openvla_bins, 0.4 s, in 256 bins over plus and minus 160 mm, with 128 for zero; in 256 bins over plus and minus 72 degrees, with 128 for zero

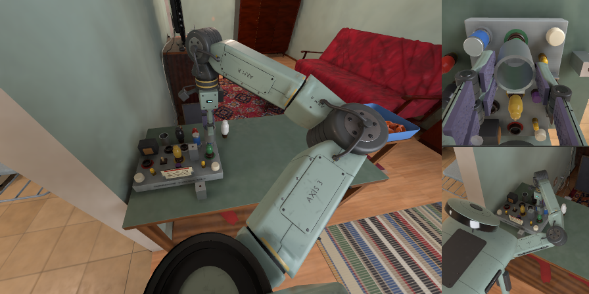R -41 -75 534, -1 70 71, 19 70 -69, 41. Base. Camera 530, 0 -70 -71

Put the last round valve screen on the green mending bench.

198 138 157 128 128 128 78 128 128 128
